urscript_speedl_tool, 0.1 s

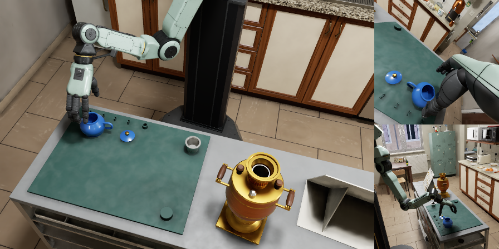R -319 941 850, 0 100 0, -19 0 -98, 115, tips 20 -13 147, 27 120 151, 5 126 150, -16 125 146. Base. Camera 1093, 3 77 64, 100 -4 0

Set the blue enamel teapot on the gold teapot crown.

speedl(in_tool([-0.001, 0.000, 0.010, 0.00, 0.00, 0.00]), a=5)
rq_move(0)
set_thumb([0.000, 0.000, 0.000])
set_index([0.000, 0.000, 0.000])
set_middle([0.000, 0.000, 0.000])
set_ring([0.000, 0.000, 0.000])
set_base([0.000, 0.000, 0.00])
